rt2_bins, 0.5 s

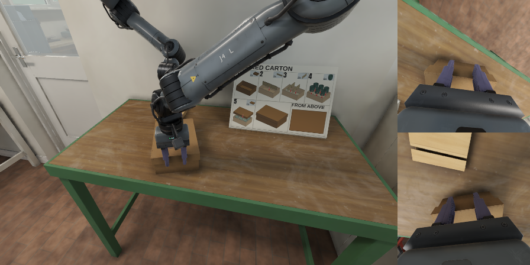R -95 67 75, 0 -1 -100, -57 82 -1, 45. L 122 218 75, 0 0 -100, 57 -82 0, 45. Base. Camera 472 493 484, -73 -39 -57, -46 89 -2

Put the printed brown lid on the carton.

0 116 120 149 128 128 128 134 141 137 149 128 128 128 133 128 128 128
